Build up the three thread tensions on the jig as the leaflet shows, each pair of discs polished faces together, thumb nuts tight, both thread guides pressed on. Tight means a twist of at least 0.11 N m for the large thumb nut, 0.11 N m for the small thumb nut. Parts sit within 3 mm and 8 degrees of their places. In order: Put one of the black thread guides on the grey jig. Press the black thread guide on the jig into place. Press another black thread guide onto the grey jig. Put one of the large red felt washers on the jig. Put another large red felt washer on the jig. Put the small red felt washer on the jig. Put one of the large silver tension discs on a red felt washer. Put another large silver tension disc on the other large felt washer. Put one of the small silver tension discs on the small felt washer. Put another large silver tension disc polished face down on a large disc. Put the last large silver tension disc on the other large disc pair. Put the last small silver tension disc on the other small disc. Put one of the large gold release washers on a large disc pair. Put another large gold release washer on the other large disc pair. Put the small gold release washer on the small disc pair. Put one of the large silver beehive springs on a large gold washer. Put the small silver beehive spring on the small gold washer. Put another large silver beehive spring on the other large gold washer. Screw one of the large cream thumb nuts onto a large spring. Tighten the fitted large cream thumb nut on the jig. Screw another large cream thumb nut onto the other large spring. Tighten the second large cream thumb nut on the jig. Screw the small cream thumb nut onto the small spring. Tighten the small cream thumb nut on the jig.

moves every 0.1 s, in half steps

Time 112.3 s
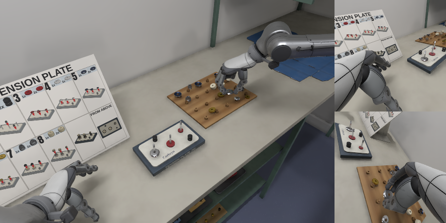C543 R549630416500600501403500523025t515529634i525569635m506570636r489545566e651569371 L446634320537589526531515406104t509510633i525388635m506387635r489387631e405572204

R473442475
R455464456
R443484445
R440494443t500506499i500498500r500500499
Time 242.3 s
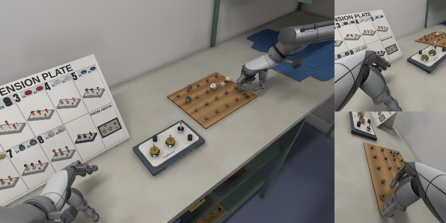C543 R572642429500600501401500513015t516529622i518573624m506547580r489543571e649551370 L446634320537589526531515406104t509510633i525388635m506387635r489387631e405571204

R499504498
hold
hold
R501498496
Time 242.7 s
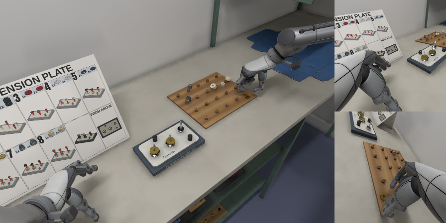C543 R572643429500600501401500513015t516529622i518573624m506547580r489543571e649552370 L446634320537589526531515406104t509510633i525388635m506387635r489387631e405571204

hold
hold
R499500498
R499506498
R499510498
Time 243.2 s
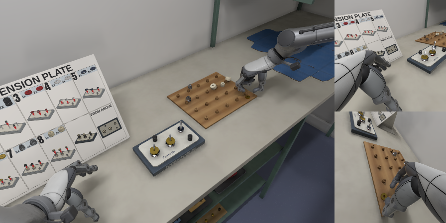C543 R572643428500600501401500513015t516529622i518573624m506547580r489543571e649552370 L446634320537589526531515406104t509510633i525388635m506387635r489387631e405571204

R501514496
R501514496
R501516494
R501514496
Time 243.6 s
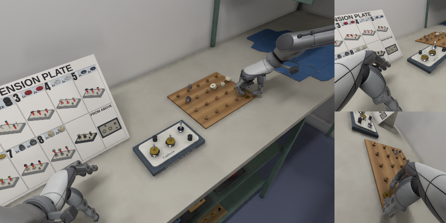C543 R572647428500600501401500513015t516529622i518573624m506547580r489543571e648553371 L446634320537589526531515406104t509510633i525388635m506387635r489387631e405571204

R501514496
R501510496
R501506496
R501502496
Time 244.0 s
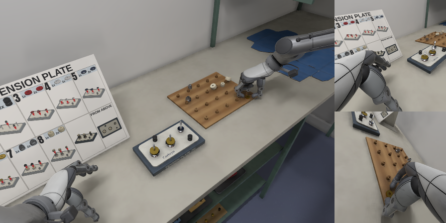C543 R572650428500600501401500513015t516529622i518573624m506547580r489543571e648555371 L446634320537589526531515406104t509510633i525388635m506387635r489387631e405571204

hold
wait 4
R499496498
hold
hold
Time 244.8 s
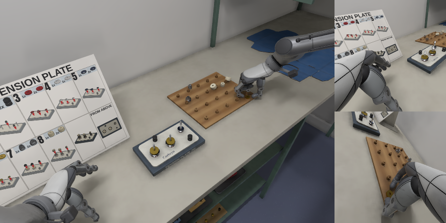C543 R572650428500600501401500513015t516529622i518573624m506547580r489543571e648555372 L446634320537589526531515406104t509510633i525388635m506387635r489387631e405571204

hold
Rt501504500i500496500
R500498498t501505500i500495500
Rt501505500i500495500
Rt501505500i501495500
Rt501505500i501494500
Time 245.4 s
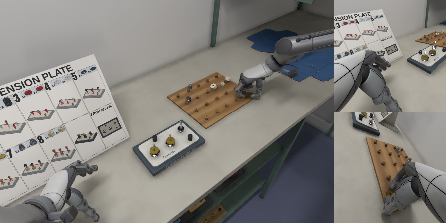C543 R572650428500600501401500513007t517534622i518568624m507547580r489543571e648555372 L446634320537589526531515406104t509510633i525388635m506387635r489387631e405571204

Rt501505500i501494500
Rt500501500i500497500
Rt500503499i500497498m500500499r500500499
Rt500505498i500495497m500500497r500500497
Ri501495497m500500496
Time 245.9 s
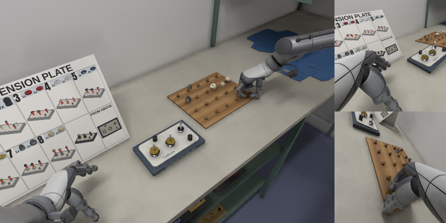C543 R572650428500600501401500513003t517537622i518565624m507547579r489543570e648555372 L446634320537589526531515406104t509510633i525388635m506387635r489387631e405571204

Rt501506498i501494498r500500497
Ri501495498m500500497r500500497
R500498498t500504499i500497499m500500497r500500497
Rr500501498
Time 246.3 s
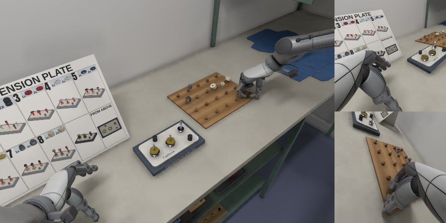C543 R572650428500600501401500513002t517537622i519565624m507547575r489543566e648555372 L446634320537589526531515406104t509510633i525388635m506387635r489387631e405571204

Rm500501498
hold
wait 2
R500494498
R502490499
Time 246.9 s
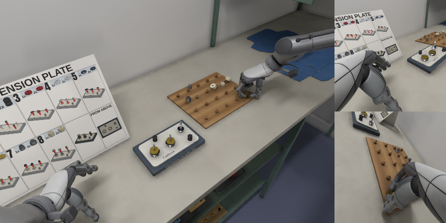C543 R572649428500600501401500513003t517537622i518565624m507548573r489544565e648555371 L446634320537589526531515406104t509510633i525388635m506387635r489387631e405571204

R502484499
R500482498
R499478498
R498478500
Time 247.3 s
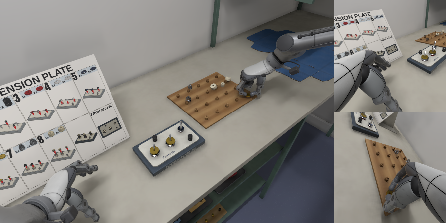C543 R572646428500600501401500513003t517537622i518565624m507548573r489544565e649553371 L446634320537589526531515406104t509510633i525388635m506387635r489387631e405571204

R498484500
hold
hold
hold
R500486498
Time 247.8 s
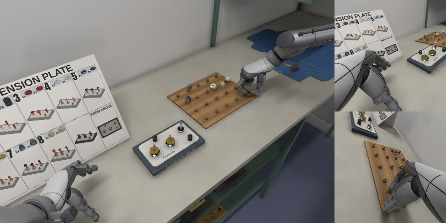C543 R572645428500600501401500513003t517537622i518565624m507548573r489544565e649552371 L446634320537589526531515406104t509510633i525388635m506387635r489387631e405571204

R500474498
R502456499
R503444495
R500436492
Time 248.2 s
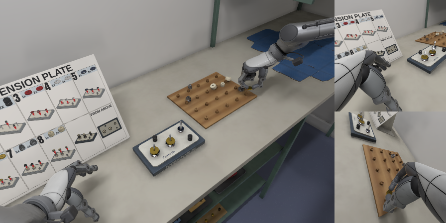C543 R572637428500600501401500513001t518538622i519564624m507548573r489544565e650549368 L446634320537589526531515406104t509510633i525388635m506387635r489387631e405571204

R491440488
R479450483498502500500t500501500i500498500m500500501
R464462477498504501500t500499501i500500501m500500508r500499506
R456478469t500503501i500497501
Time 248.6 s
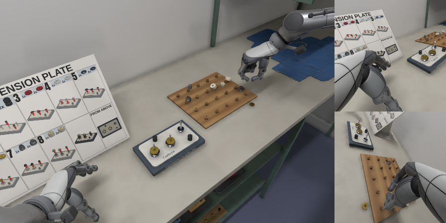C543 R568627425500600501401500514000t518540622i519562623m507547575r489544566e651545366 L446634320537589526531515406104t509510633i525388635m506387635r489387631e405571204

R451490464497504503500i500496501m500500506
R451496464t501505500i501495500
R453498464497504503500t500501500
R453498464t501504499i501496498m500500499r500500499
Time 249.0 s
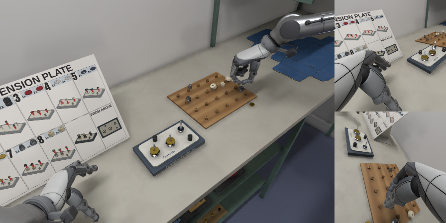C543 R558626418498600499401498517000t519544622i520558624m507547580r489543571e650546367 L446634320537589526531515406104t509510633i525388635m506387635r489387631e405571204

R453498464500504502500t501506498i501494497m500500496r500500497
R451498466500504502500t501506498
R447496465497504503500t500505498m500500496r500500497
R447496463497504503500m500500497r500500497
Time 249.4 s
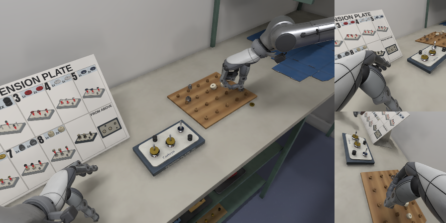C543 R548626411497600497402498519000t519545622i520557624m507547576r489543568e648549370 L446634320537589526531515406104t509510633i525388635m506387635r489387631e405571204

R451498464499504504500m500500497r500500497
R451500464499504504500m500500497r500500497
R451500464m500500497r500501497
R451498466498504501500m500500497e476524523
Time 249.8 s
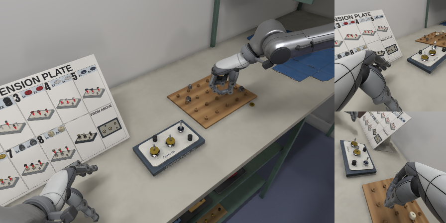C543 R537626404495600496403496522000t519545622i520557624m507547572r489544564e645554374 L446634320537589526531515406104t509510633i525388635m506387635r489387631e405571204

R451498466497504503500m500501497r500501498
R453498464497504503500r500501499
R453498462r500501499
R453496464500504502500
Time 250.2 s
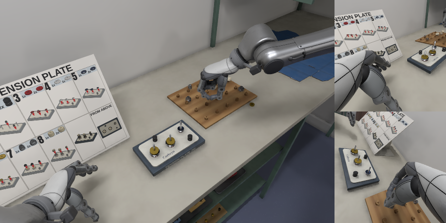C543 R527626397494600495403495525000t519545622i520557624m507548570r489545562e640559378 L446634320537589526531515406104t509510633i525388635m506387635r489387631e405571204

R451498466499504504500
R451498466497504503500
R453498464498504501500
R455498465500504502500
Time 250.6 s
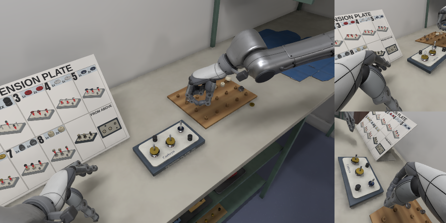C543 R517625391493599493404495528000t519545622i520557624m507548570r489545562e633566383 L446634320537589526531515406104t509510633i525388635m506387635r489387631e405571204

R455500465499504504500
R455500465497504503500
R457500465497504503500
R462504470498504501500
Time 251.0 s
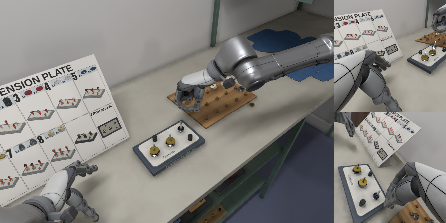C543 R507626384490599492405493531000t519545622i520557624m507548570r489545562e625574387 L446634320537589526531515406104t509510633i525388635m506387635r489387631e405571204

R469508476
R481514485
R494516492
R502516499
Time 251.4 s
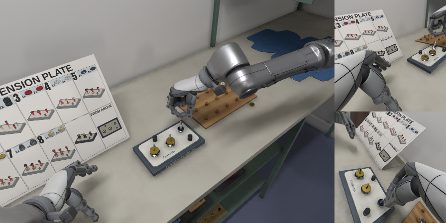C543 R502629381490599491405494532000t519545622i520557624m507548570r489545562e620579389 L445634320537589526531515406104t509510633i525388635m506387635r489387631e405571204

R504514499e500504500
R502512499
R500510498
R500508498
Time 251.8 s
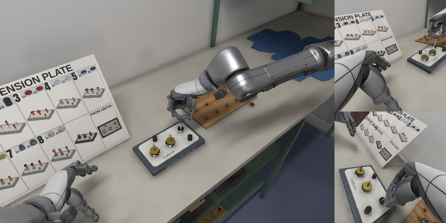C543 R502631381490599492405493532000t519545622i520557624m507548570r489545562e621580388 L446634320537589526531515406104t509510633i525388635m506387635r489387631e405571204

R502506499
R502504499
hold
hold
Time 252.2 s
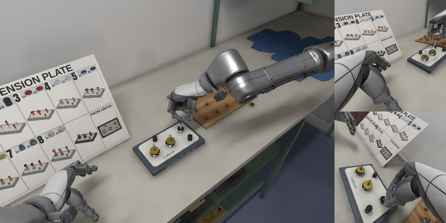C543 R503633381490599491405493532000t519545622i520557624m507548570r489545562e621581388 L446634320537589526531515406104t509510633i525388635m506387635r489387631e405571204

hold
R517496508502496500500t500503499i500497498m500500501
R533494516502492500500t499495500i499504499m500498504r500499504
R553492529502488499500t498486500i498513500m500499504r500499506
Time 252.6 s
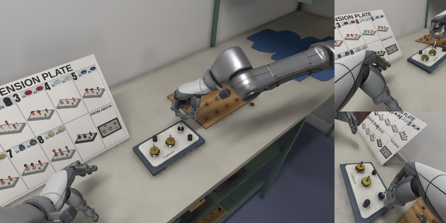C543 R507632383490599492404493528000t518543622i519559623m507547572r489545564e624578387 L445634320538589526531515406104t509510633i525388635m506387635r489387631e405571204

R564494536502486499500t497484500i498515500m500499508r500500507
R571496539504484499500r500499506
R574496536505484497500m500500506
R576494534503484497500
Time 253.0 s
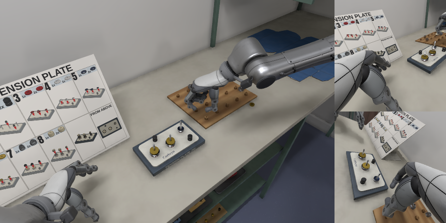C543 R521631391493600494402494517015t516529622i518573623m507547579r489543571e635566382 L446634320537589526531515406104t509510633i525388635m506387635r489387631e405571204

R577494533503484497500
R578494535503484497500
R577494539503484497500
R575494538503482497500
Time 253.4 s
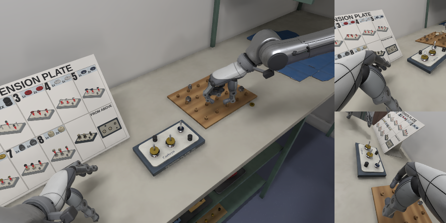C543 R536631398494600496400495507015t516529622i517573623m507547580r489543571e644555375 L446634320537589526531515406104t509510633i525388635m506387635r489387631e405571204

R573494538503482497500
R574494536503484497500
R574492536503484497500
R575494538503482495500
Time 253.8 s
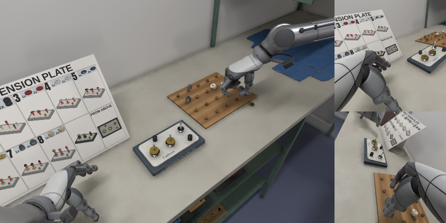C543 R551630406496600498400496495015t516529622i517573623m507547580r489543571e648549370 L446634320537589526531515406104t509510633i525388635m506387635r489387631e405571204

R575494540503482495500
R573494540503482497500
R571496537503484497500
R566510534503484497500
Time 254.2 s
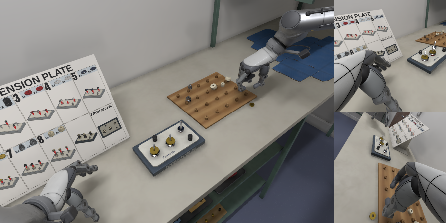C543 R566629415498600500401498483015t516529622i517573623m507547580r489543571e650546367 L446634320537589526531515406104t509510633i525388635m506387635r489387631e405571204

R557528528503486497500
R535544517501492496500
R515550506
R502546499
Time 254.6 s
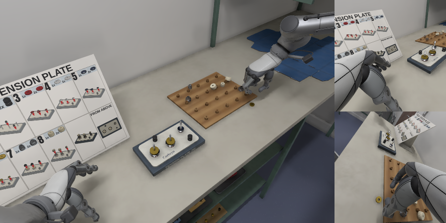C543 R574638419499600501403499477015t516529622i517573623m507547580r489543571e650550369 L446634320537589526531515406104t509510633i525388635m506387635r489387631e405571204

R499534496
R499522496
R501514496
R500512498
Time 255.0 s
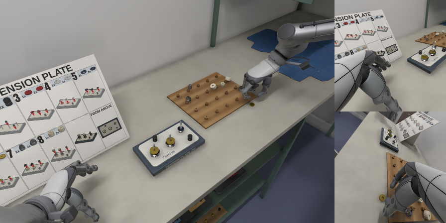C543 R574643419499600501403500477015t516529622i517573623m507547580r489543571e649553370 L446634320537589526531515406104t509510633i525388635m506387635r489387631e405571204

R500510498e492504508
R500508498
R500504498
hold
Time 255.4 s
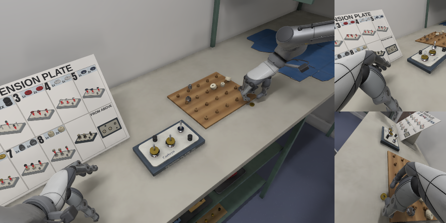C543 R574645419500600501403500477015t516529622i517573623m507547580r489543571e648553371 L446634320537589526531515406104t509510633i525388635m506387635r489387631e405571204

hold
hold
R500502498
R500506498
R501510496
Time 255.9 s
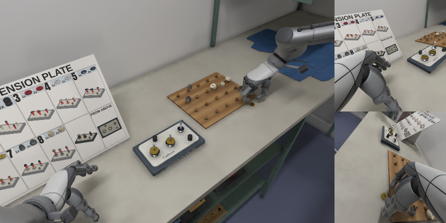C543 R574646419499600501403500477015t516529622i517573623m507547580r489543571e648553371 L446634320537589526531515406104t509510633i525388635m506387635r489387631e405571204

R501512496
R500514498
R500514498
R501512496
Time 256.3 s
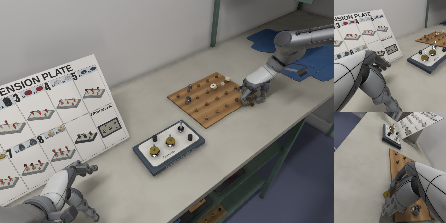C543 R574650419500600501403500477015t516529622i517573623m507547580r489543571e648555372 L446634320537589526531515406104t509510633i525388635m506387635r489387631e405571204

R501508496
R501506496
hold
R501500496
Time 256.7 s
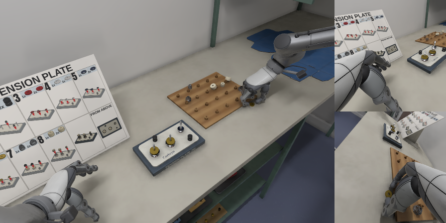C543 R574651419500600501403500477015t516529622i517573623m507547580r489543571e648556372 L446634320537589526531515406104t509510633i525388635m506387635r489387631e405571204

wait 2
R500498498
Rt500502500i500499500
Rt501505500i501495500
hold
Rt501505500i501495500
Rt501505500i500495500
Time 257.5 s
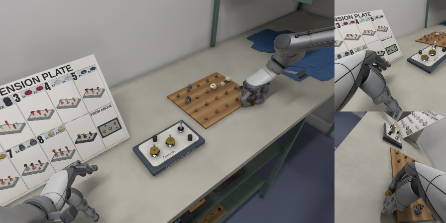C543 R574651419500600501403500477008t517533622i518568624m507547580r489543571e648556372 L446634320537589526531515406104t509510633i525388635m506387635r489387631e405571204

Ri500495500
Rt501505500i500495500
Rt501504500i501495500
Rt500501499i500499499
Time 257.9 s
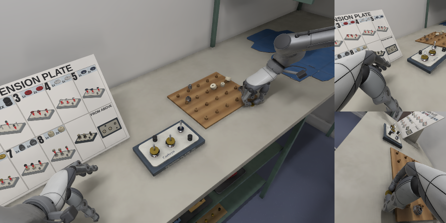C543 R574651419499600501403500477002t517537623i519564624m507547580r489543571e648556372 L446634320537589526531515406104t509510633i525388635m506387635r489387631e405571204

Rt500504498i501496497m500500497r500500498
Ri501495497r500500497
Rt501505498m500500496r500500497
Rt500504499i500496499m500500497r500500497
